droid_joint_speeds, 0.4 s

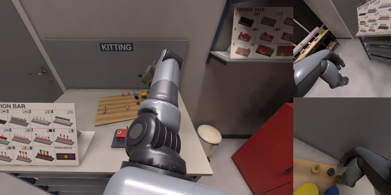R joints 51 113 -111 69 96 -27 69, 217 -897 921, 0 0 -100, 3 -100 0, 40, tips 16 19 123, 26 75 124, 6 75 124, -13 40 67. L joints 76 126 -60 142 105 -52 25, 450 300 1129, 0 0 -100, -96 29 0, 32, tips 17 -22 124, 26 -71 124, 6 -71 124, -13 -40 67. Torso joints 644. Base. Head -77 36. Camera 69 -85 1413, 18 -78 -59, -98 -22 0

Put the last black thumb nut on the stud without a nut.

[-0.08, -0.21, -0.04, -0.12, -0.01, 0.09, 0.15, 0.59, 0.000, 0.000, 0.000, 0.000, 0.000, 0.000, 0.000, 0.000, 0.000, 0.000, 0.000, 0.000, 0.00, 0.01, 0.00, 0.00, 0.00, 0.00, 0.00, 0.67, 0.000, 0.000, 0.000, 0.000, 0.000, 0.000, 0.000, 0.000, 0.000, 0.000, 0.000, 0.000, 0.000, 0.000, 0.000, 0.000, 0.00, 0.00]
